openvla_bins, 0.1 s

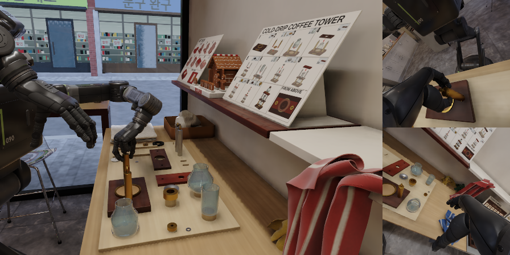R -280 30 560, -2 96 28, 99 -3 16, 96, tips 15 -12 123, 21 106 124, 4 106 125, -13 107 122, -28 104 102. L -252 111 980, -2 96 28, 79 -15 59, 21, tips 12 -27 124, 24 -62 125, 7 -64 126, -10 -43 56, -22 -42 51. Base. Camera 1281, 2 -96 -27

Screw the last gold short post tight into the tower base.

128 128 128 128 128 128 255 128 128 128 128 128 128 128 128 128 128 128 128 128 128 128 128 128 128 128 86 115 63 128 129 128 128 126 128 128 126 128 128 128 128 128 128 128 128 128 128
